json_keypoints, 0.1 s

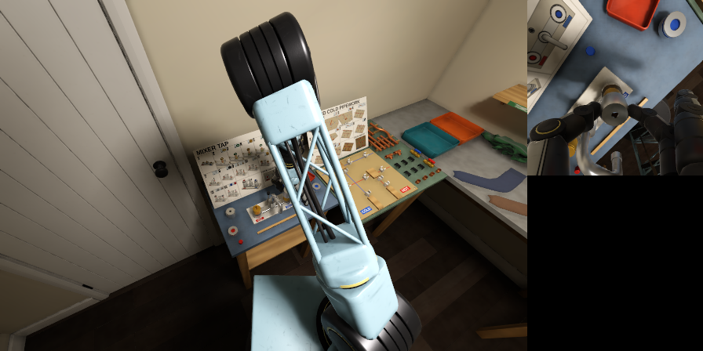R 589 100 104, -3 -6 -100, -42 -91 7, 37, tips 0 -32 176, 30 102 174, 0 28 178, -30 97 176. Base. Camera 17 205 906, 64 1 -77, 1 -100 0
{"arm": {"points": [592.9, 107.1, 223.3, 600.8, 126.2, 101.7, 576.9, 74.3, 105.5], "thumb": [0.0, -32.4, 175.5], "index": [30.3, 101.7, 174.2], "middle": [0.0, 28.1, 177.9], "ring": [-30.3, 97.4, 175.6]}, "base": [0.0, 0.0, 0.000]}

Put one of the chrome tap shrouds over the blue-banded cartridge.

{"arm": {"points": [594.5, 107.3, 220.3, 599.4, 119.8, 99.2, 581.5, 81.0, 102.0], "thumb": [0.0, -12.8, 169.0], "index": [30.3, 108.1, 169.9], "middle": [0.0, -0.9, 166.2], "ring": [-30.3, 97.8, 175.4]}}
